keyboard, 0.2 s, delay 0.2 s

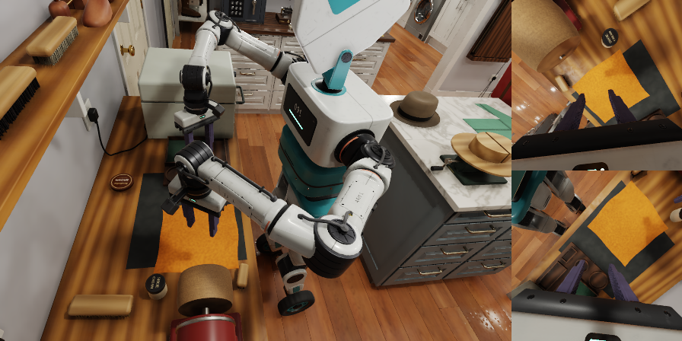R -109 628 682, 4 100 -3, -72 1 -70, 57. L -71 650 423, 3 100 6, -92 0 38, 56. Base. Camera 830, 8 71 70, 99 -11 0

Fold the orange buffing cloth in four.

R> f38 s24 e12 x24 L> a3 f33 s8 q9 x24
